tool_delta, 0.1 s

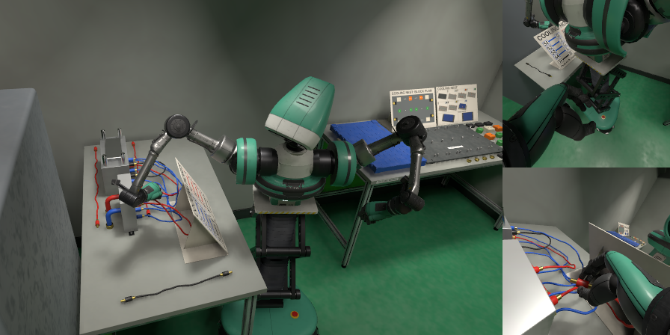R -363 1064 1293, -8 88 47, 58 -34 74, 12, tips 15 31 124, 24 57 125, 6 59 125, -10 43 56, -22 42 51. L 547 950 1105, 18 92 36, 96 -9 -26, 29, tips 15 -25 124, 24 -69 125, 7 -68 125, -10 -40 66, -21 -39 60. Base. Camera 2093, 4 56 83, 100 -8 0

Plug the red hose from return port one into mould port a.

R532529523496505482488t502518494i498492497m500492496r500499500l501500500 L500500500500500500501t500500500i500500500m500499500r500500500l500499499 B500500500
